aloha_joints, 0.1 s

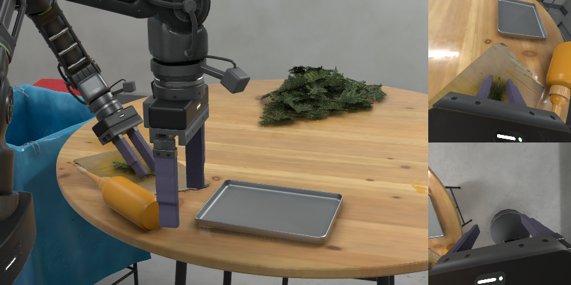R joints -48 32 -15 89 -9 72 38, 460 47 993, 0 0 -100, 0 -100 0, 110. L joints 112 30 25 97 33 53 -134, 195 626 771, 62 -17 -77, -27 -96 0, 36. Torso joints 506. Camera 719 -776 1402, -24 90 -36, 97 25 -2
[1.961, 0.531, 0.428, 1.701, 0.578, 0.934, -2.338, 0.33, -0.838, 0.561, -0.264, 1.553, -0.156, 1.248, 0.665, 1.00, 0.506]

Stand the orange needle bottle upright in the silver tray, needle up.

[1.963, 0.513, 0.429, 1.708, 0.581, 0.943, -2.332, 0.33, -0.838, 0.560, -0.264, 1.554, -0.156, 1.248, 0.664, 1.00, 0.506]
